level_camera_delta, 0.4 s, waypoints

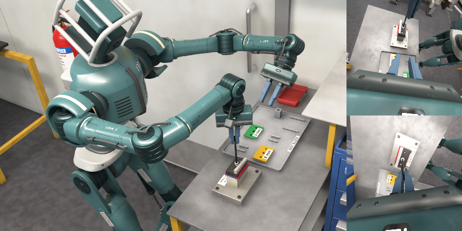R 84 924 1064, 0 100 1, -100 -1 3, 5. L 212 895 1216, -51 70 -50, -76 -10 64, 24. Base. Camera 1117, -7 60 80, 99 12 0

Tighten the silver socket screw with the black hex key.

R513501492499611500495 L500500500 B500500500
